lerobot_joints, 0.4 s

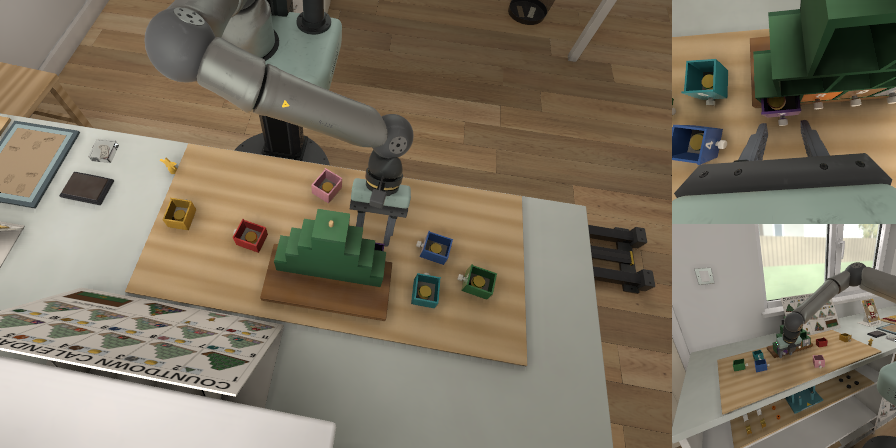R joints -4 68 67 105 -102 71 110, 479 388 45, 47 1 -88, 2 -100 0, 47. Torso joints 476. Base. Camera 855 366 819, -45 -7 -89, -18 98 2
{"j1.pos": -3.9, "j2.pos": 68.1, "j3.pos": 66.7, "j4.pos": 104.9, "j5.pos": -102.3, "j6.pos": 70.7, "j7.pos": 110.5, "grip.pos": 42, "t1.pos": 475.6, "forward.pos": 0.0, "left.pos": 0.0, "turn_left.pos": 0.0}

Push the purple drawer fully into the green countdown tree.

{"j1.pos": -3.9, "j2.pos": 68.2, "j3.pos": 66.6, "j4.pos": 104.5, "j5.pos": -102.2, "j6.pos": 70.6, "j7.pos": 110.1, "grip.pos": 9, "t1.pos": 475.6, "forward.pos": 0.0, "left.pos": 0.2, "turn_left.pos": 0.0}
